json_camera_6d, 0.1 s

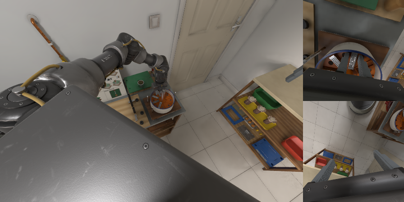R 526 -51 354, 0 51 86, -85 -46 27, 110. L 59 -69 883, 0 51 86, 92 -34 20, 26. Base. Head 32 59. Camera 814, 0 -51 -86
{"right": {"position": [0.526, -0.051, 0.354], "rotation": [-0.531, 0.728, -0.434, -0.848, -0.456, 0.272], "gripper": 0.110}, "left": {"position": [0.059, -0.069, 0.883], "rotation": [-0.395, -0.790, 0.469, 0.919, -0.339, 0.203], "gripper": 0.026}, "base": [0.000, 0.000, 0.000], "head": [0.560, 1.033]}

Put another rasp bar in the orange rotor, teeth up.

{"right": {"position": [0.526, -0.051, 0.354], "rotation": [-0.531, 0.728, -0.434, -0.848, -0.456, 0.272], "gripper": 0.110}, "left": {"position": [0.059, -0.071, 0.881], "rotation": [-0.396, -0.790, 0.469, 0.918, -0.340, 0.204], "gripper": 0.026}, "base": [0.000, 0.000, 0.000], "head": [0.558, 1.033]}
